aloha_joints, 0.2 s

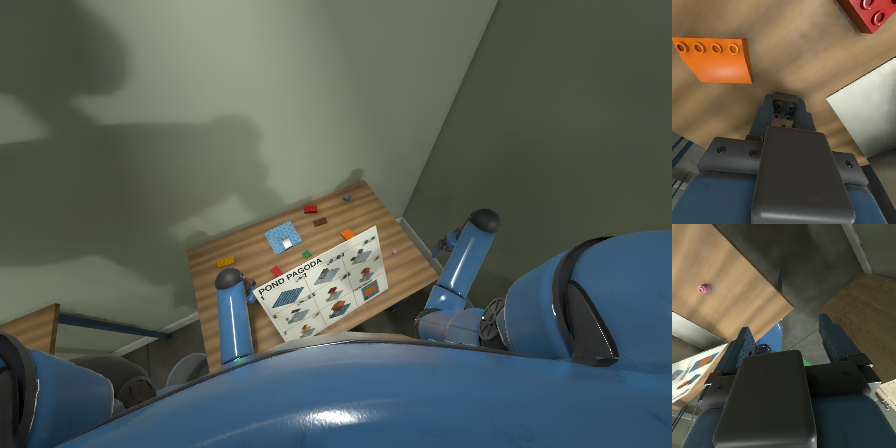R joints 40 5 105 0 -111 -25, 371 -461 907, 0 0 -100, -25 -97 0, 94. L joints 11 -12 101 0 -89 -39, 350 270 779, 0 0 -100, -46 -89 0, 30. Torso joints 747. Base. Camera 98 -10 1658, 52 -7 -85, -14 -99 0
[0.199, -0.214, 1.758, -0.002, -1.546, -0.678, 0.32, 0.702, 0.091, 1.840, 0.003, -1.932, -0.444, 1.00, 0.747, 0.000, 0.000, 0.000]

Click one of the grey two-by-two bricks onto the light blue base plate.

[0.199, -0.216, 1.778, -0.002, -1.564, -0.678, 0.19, 0.702, 0.091, 1.840, 0.003, -1.932, -0.444, 1.00, 0.747, 0.000, 0.000, 0.000]
